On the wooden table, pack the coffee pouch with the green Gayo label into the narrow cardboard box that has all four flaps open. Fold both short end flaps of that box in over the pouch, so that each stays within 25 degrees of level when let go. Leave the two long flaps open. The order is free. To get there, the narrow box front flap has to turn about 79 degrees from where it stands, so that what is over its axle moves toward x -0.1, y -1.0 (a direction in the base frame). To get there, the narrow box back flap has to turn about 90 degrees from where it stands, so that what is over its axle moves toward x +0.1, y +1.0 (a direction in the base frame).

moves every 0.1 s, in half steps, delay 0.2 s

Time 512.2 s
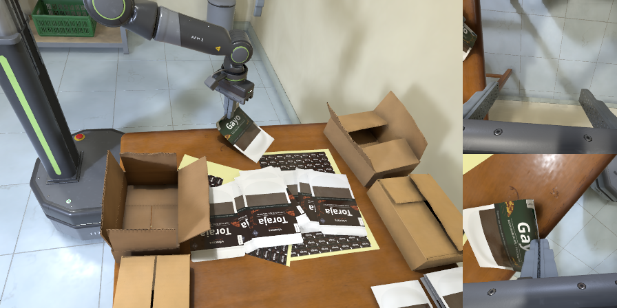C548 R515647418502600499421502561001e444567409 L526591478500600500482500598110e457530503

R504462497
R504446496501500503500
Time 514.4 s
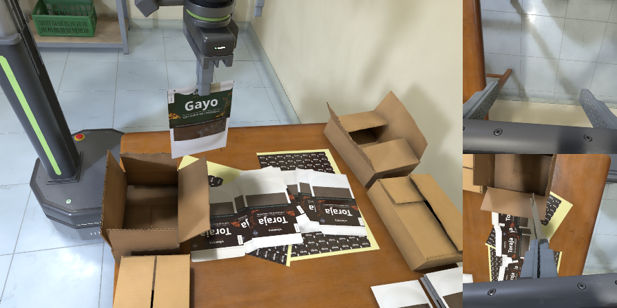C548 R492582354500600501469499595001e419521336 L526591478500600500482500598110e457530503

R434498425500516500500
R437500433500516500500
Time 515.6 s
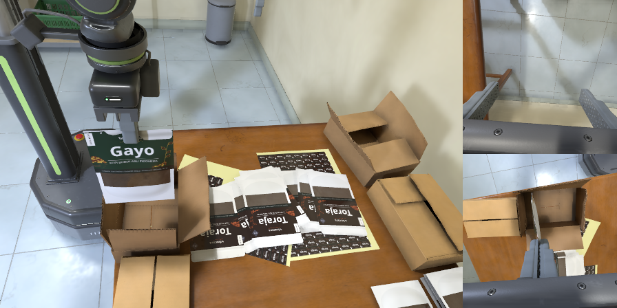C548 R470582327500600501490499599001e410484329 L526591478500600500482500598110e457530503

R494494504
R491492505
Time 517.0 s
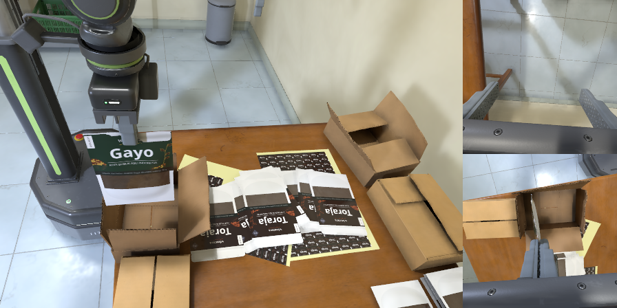C548 R470586327500600501489499599001e407494329 L526591478500600500482500598110e457530503

R501564480
R502562474497502501500
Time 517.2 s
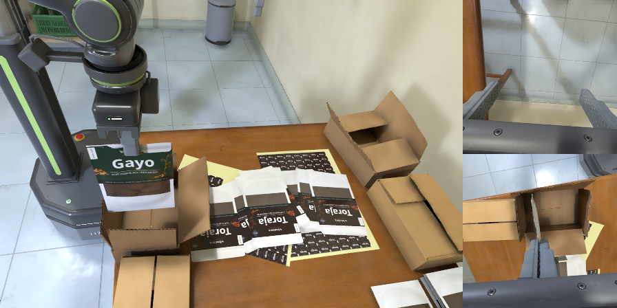C548 R470595325499600501489499599001e404506331 L526591478500600500482500598110e457530503

R500558469 L496498504
R499556470498500499500
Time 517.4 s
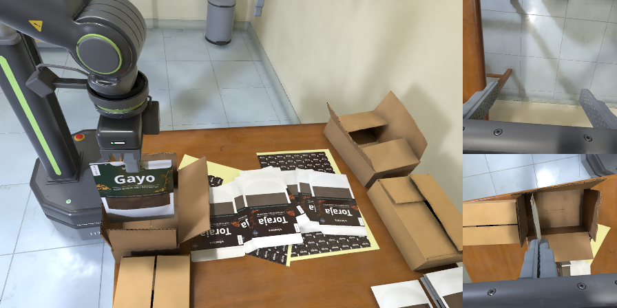C548 R470600323499600501490499599001e405516333 L526591478500600500482500598110e457530503

R499556475
R497556483
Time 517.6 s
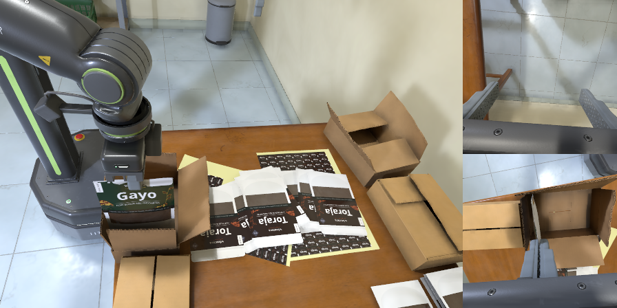C548 R471607320499600501490499600001e406523336 L526591478500600500482500598110e457530504

R496552494
R496542512
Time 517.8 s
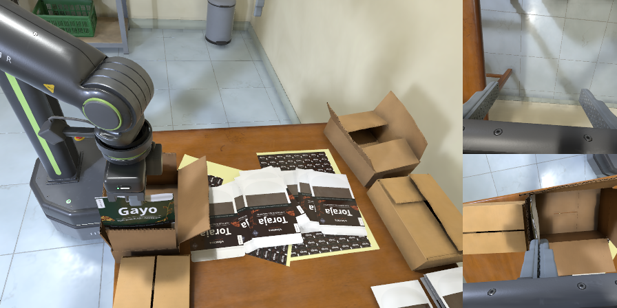C548 R471614317499600501490499600001e408530339 L526591478500600500482500598110e457530503

R497534530
R494528548
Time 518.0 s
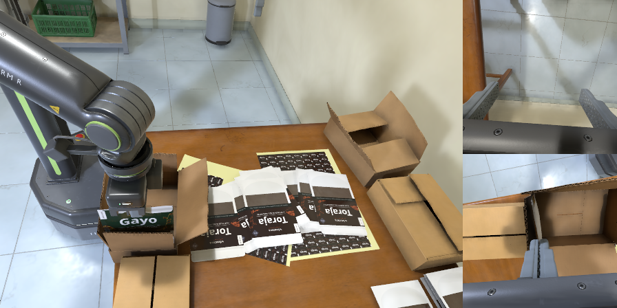C548 R471620317499600501490499600001e409534342 L526591478500600500482500598110e457530503

R493522559
R491526563
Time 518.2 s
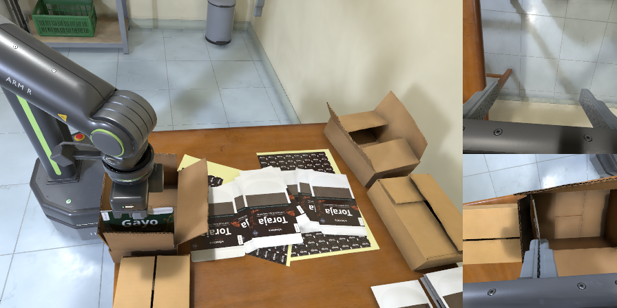C548 R471623321499600500490500600001e408537343 L526591478500600500482500598110e457530503

R492534561
R493540559
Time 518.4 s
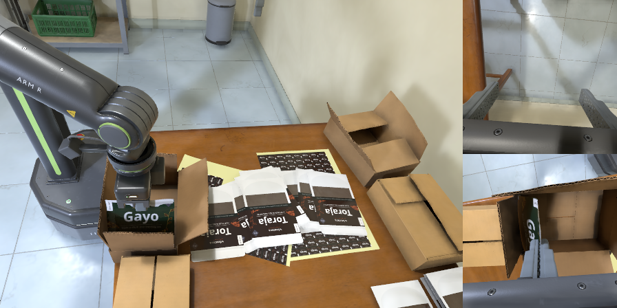C548 R470627329499600500490500600001e406540346 L526591478500600500482500598110e457530503

R495544555
R494546548
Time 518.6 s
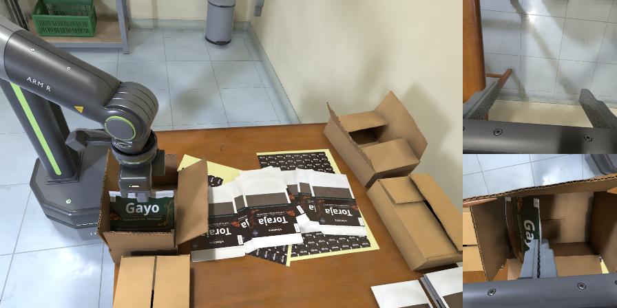C548 R469631334499600500490500600001e404545349 L526591478500600500482500598110e457530503

R493546541
R494534530
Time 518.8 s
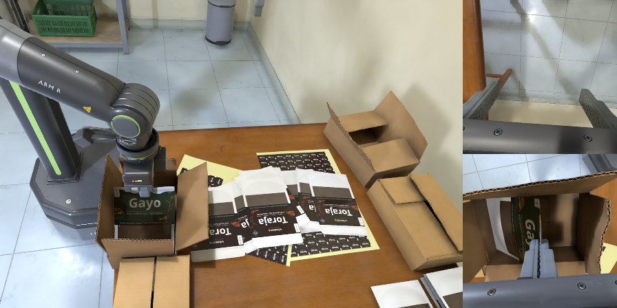C548 R469636340499600500490500600001e404549353 L526591478500600500482500598110e457530503

R497520521
R497508510
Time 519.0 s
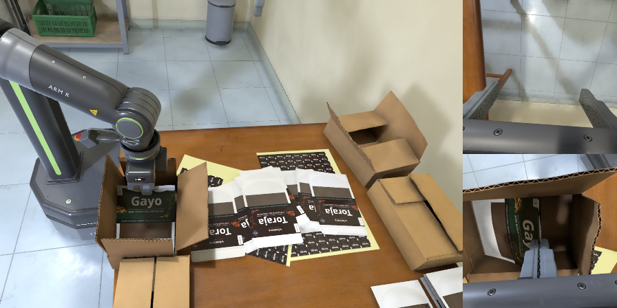C548 R468641344499600500490500600001e404553356 L526591478500600500482500598110e457530503

hold
R497498501
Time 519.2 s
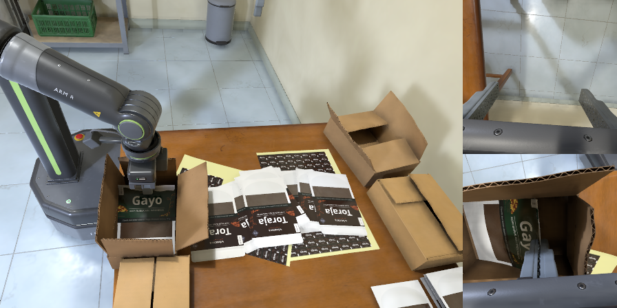C548 R468643346499600500490500600001e404554358 L526591478500600500482500598110e457530503

hold
hold
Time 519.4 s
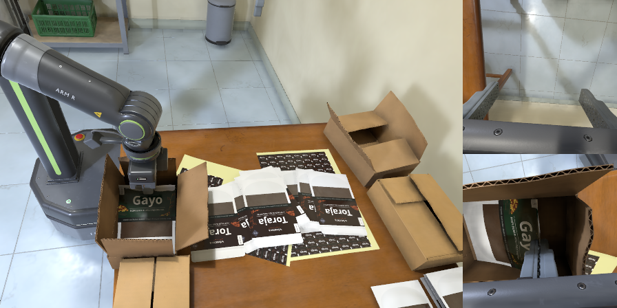C548 R468643346499600500490500600001e404554358 L526591478500600500482500598110e457530503

hold
R499498502
R500500500
hold
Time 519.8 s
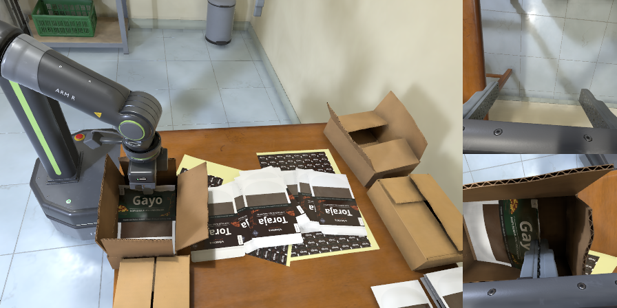C548 R468643346499600500490500600001e405554358 L526591478500600500482500598110e457530503

hold
hold
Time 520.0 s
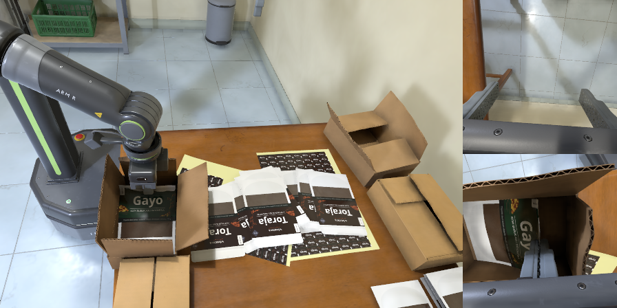C548 R469644345499600500490500600001e405554358 L526591478500600500482500598110e457530503

hold
R497496501501500498525
R496496503
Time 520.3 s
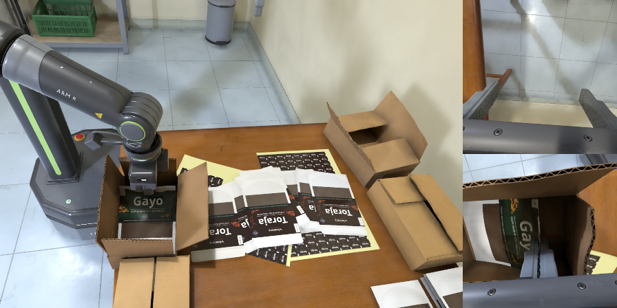C548 R469644345499600500490500600001e405554358 L526591478500600500482500598110e457530503

R498498504
hold
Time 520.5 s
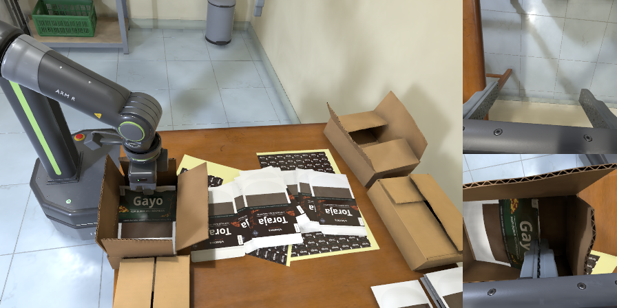C548 R469643346500600501490499600001e405554358 L526591478500600500482500598110e457530503

hold
hold
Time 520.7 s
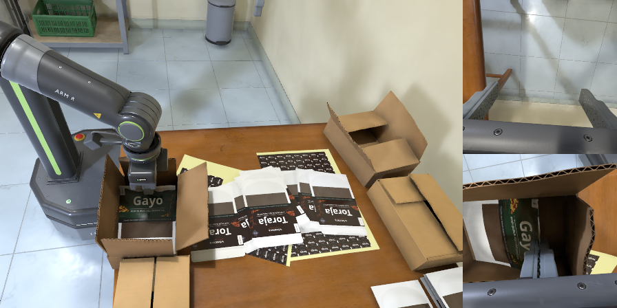C548 R469644346500600501490499600001e405554358 L526591478500600500482500598110e457530503

hold
hold
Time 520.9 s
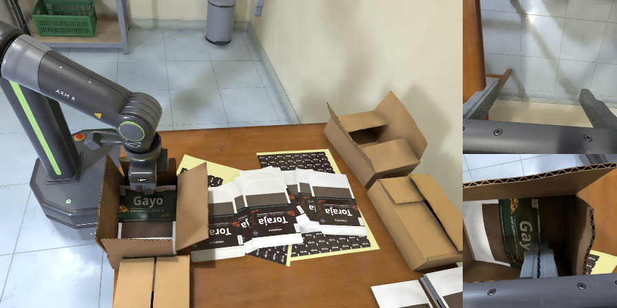C548 R469644346500600501490499600002e405554358 L526591478500600500482500598110e457530503

hold
hold
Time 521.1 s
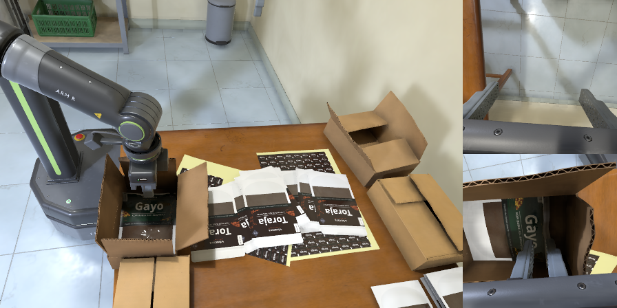C548 R469643346500600501490499600026e405554358 L526591478500600500482500598110e457530503

R496498503
R496498507
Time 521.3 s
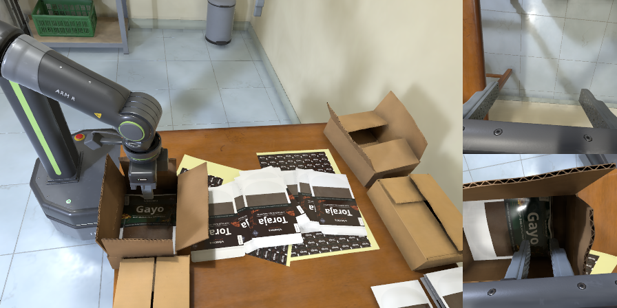C548 R469643346500600501490499600026e405554358 L526591478500600500482500598110e457530503

R497494510
R496488509
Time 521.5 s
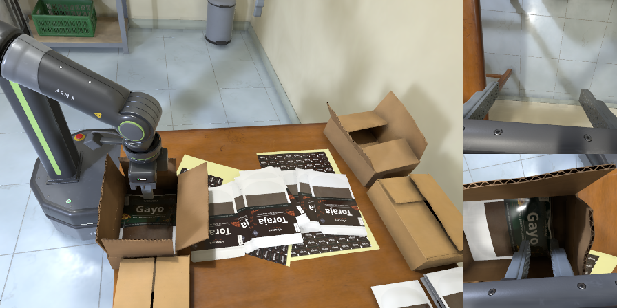C548 R469644346500600501490499600026e404554358 L526591478500600500482500598110e457530503

R496470507500500500496
R498448504
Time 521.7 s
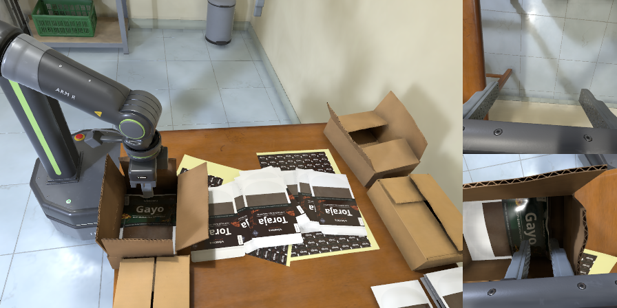C548 R468643347500600501490499600026e404554358 L526591478500600500482500598110e457530503

R499428506500500500474
R497416514
